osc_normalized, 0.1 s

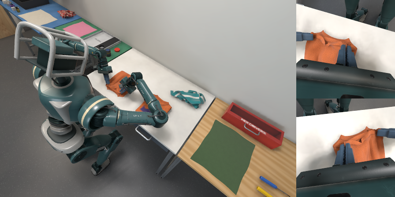R 334 -82 845, -22 46 -86, -1 88 47, 3. L 321 55 847, -24 -45 -86, -14 89 -43, 4. Base. Camera -128 -610 1690, 51 33 -80, 63 -77 9

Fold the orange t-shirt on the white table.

[0.000, 0.000, 0.000, 0.000, 0.000, 0.000, 0.95, -0.002, 0.002, 0.000, 0.002, 0.004, 0.000, 1.00, 0.000, 0.000, 0.000]
